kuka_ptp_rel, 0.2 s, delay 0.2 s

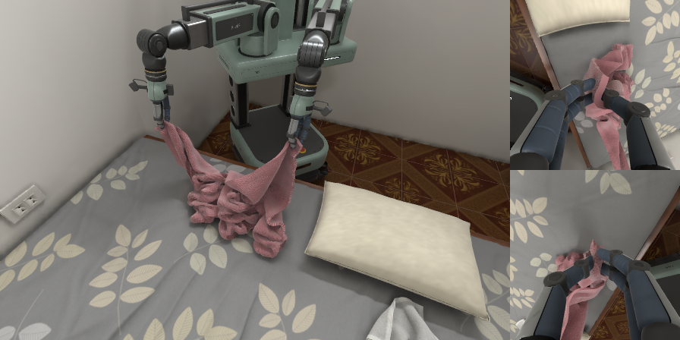R joints 60 94 56 1 -84 141, 309 -620 265, 10 -15 -98, -93 35 -15, 0, tips 0 -6 147, 12 10 147, -12 10 148. L joints -40 94 195 0 -78 161, 575 -263 275, 21 -17 -96, 49 -83 26, 0, tips 0 10 147, 12 -6 148, -12 -5 147. Torso joints 398. Camera 1068 -612 775, -63 28 -73, 39 92 1

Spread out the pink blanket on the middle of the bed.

R: PTP_REL {A1 0.91, A2 5.43, A3 1.5, A4 -0.38, A5 -0.74, A6 2.96}
L: PTP_REL {A1 0.92, A2 4.23, A3 -7.5, A4 0.54, A5 0.65, A6 -0.93}
